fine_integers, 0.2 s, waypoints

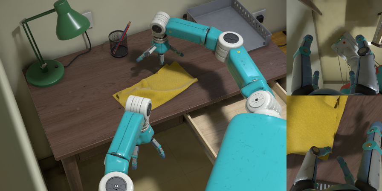R 548 -587 828, 6 -10 -99, 49 -87 12, 24, tips 0 -19 123, 96 0 109, 0 19 123, -93 0 111. L 415 -55 904, 0 0 -100, 0 -100 0, 126, tips 0 73 123, 73 0 123, 0 -73 123, -73 0 123. Camera -19 838 2197, 29 -63 -72, -93 -37 -6
54766,-58670,82795,29289,7654,535,2419,0,-1869,12293,9623,0,10859,0,1890,12291,-9342,0,11104,41542,-5539,90407,-31411,-14,39,12610,0,7273,12311,7281,0,12308,0,-7281,12308,-7281,0,12308

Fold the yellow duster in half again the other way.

53281,-61570,80806,29795,5745,273,2419,0,-1934,12315,9616,0,10868,0,1951,12325,-9617,0,10833,41550,-5536,90402,-31410,-11,24,12610,0,7274,12311,7282,0,12307,0,-7281,12308,-7281,0,12308
